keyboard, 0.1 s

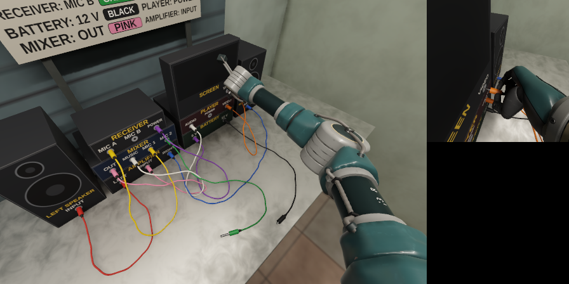R 83 471 682, -34 85 40, 77 0 64, 2, tips 16 34 106, 18 57 109, 7 45 63, -10 43 56, -22 42 50. Base. Camera 650, 0 74 67, 100 0 0

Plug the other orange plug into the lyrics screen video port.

> x2 thumb 0 2 -1 index 0 -1 -1
